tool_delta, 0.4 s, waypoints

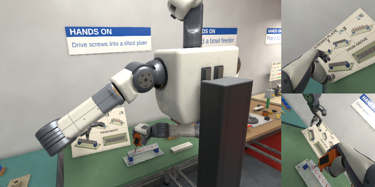R -45 502 850, -24 86 45, -67 -48 57, 35, tips 5 22 123, 23 69 125, 6 76 125, -12 63 121, -28 68 109. L -375 506 944, -16 91 39, 32 42 -85, 50, tips 15 -14 124, 23 -79 126, 6 -79 125, -10 -40 66, -21 -39 59. Base. Camera 701, -1 26 97, 100 5 0

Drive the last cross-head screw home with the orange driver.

R497498498500502469486t525545479i497478492m497480494r500499500l500500500 L500500500500500500501t500500500i500500500r500500499l500500500 B500500500
